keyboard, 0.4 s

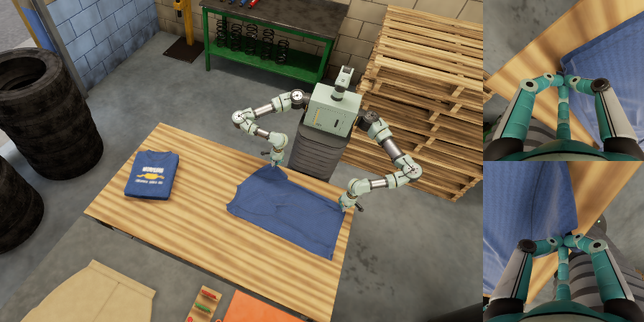R 280 1524 1141, 1 100 0, 42 -1 91, 2, tips 0 -9 144, 8 4 144, -8 4 143. L 682 1564 855, 0 100 0, -45 0 -89, 1, tips 0 9 144, 7 -4 143, -7 -4 143. Base. Camera 1604, 3 80 60, 100 -4 0

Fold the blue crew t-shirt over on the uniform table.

R> a20 r26 s40 z32 L> a8 r9 s17 z31
